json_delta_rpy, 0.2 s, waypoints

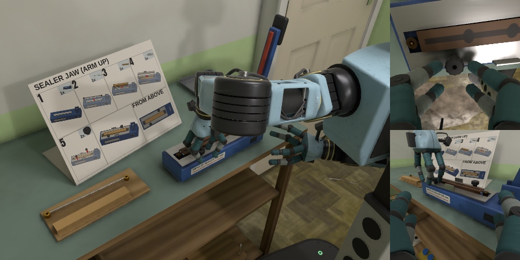R 205 196 92, 56 83 -2, 83 -56 1, 112, tips 19 -66 131, 19 66 131, -19 66 131, -19 -66 131. L 245 404 86, 0 0 -100, 13 -99 0, 32, tips 19 24 131, 19 -24 131, -19 -24 131, -19 24 131. Base. Camera -430 750 757, 71 -33 -62, -39 -92 4

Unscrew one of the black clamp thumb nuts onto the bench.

{"right": {"position": {"x": 0.2, "y": 0.0, "z": 0.4}, "rotation": {"roll": 0.0, "pitch": -0.1, "yaw": 0.0}, "thumb": {"thumb_x": 0.0, "thumb_y": 0.1, "thumb_z": 0.0}, "index": {"index_x": 0.0, "index_y": -0.1, "index_z": 0.0}, "middle": {"middle_x": 0.0, "middle_y": -0.1, "middle_z": 0.0}, "ring": {"ring_x": 0.0, "ring_y": 0.1, "ring_z": 0.1}}, "left": {"position": {"x": 0.3, "y": 8.9, "z": 0.5}, "rotation": {"roll": 0.0, "pitch": 0.0, "yaw": -27.0}, "thumb": {"thumb_x": 0.0, "thumb_y": -0.2, "thumb_z": 0.0}, "index": {"index_x": 0.0, "index_y": -0.1, "index_z": -0.1}, "middle": {"middle_x": 0.0, "middle_y": 0.2, "middle_z": -0.1}, "ring": {"ring_x": 0.0, "ring_y": 0.4, "ring_z": -0.1}}, "base": {"forward": -0.1, "left": 0.0, "turn_left": 0.0}}
